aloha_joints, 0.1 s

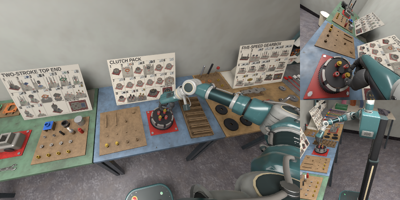R joints 47 57 -68 94 93 -48 -47, 502 -181 905, 0 -1 -100, 36 93 -1, 9, tips 15 29 125, 15 64 126, 7 43 73, -10 41 64, -22 39 58. Torso joints 815. Base. Head -11 53. Camera 126 -19 1528, 59 -11 -80, -19 -98 0
[0.826, 0.996, -1.193, 1.633, 1.619, -0.837, -0.819, 0.10, 0.015, 0.029, 0.125, 0.015, 0.064, 0.126, 0.007, 0.043, 0.073, -0.010, 0.041, 0.064, -0.022, 0.039, 0.058, 0.815, 0.000, 0.000, 0.000, -0.192, 0.924]

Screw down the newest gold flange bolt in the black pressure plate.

[0.876, 0.894, -1.173, 1.465, 1.791, -1.117, -1.299, 0.10, 0.015, 0.029, 0.125, 0.015, 0.063, 0.125, 0.007, 0.043, 0.075, -0.010, 0.041, 0.065, -0.022, 0.039, 0.058, 0.815, 0.000, 0.000, 0.000, -0.193, 0.924]
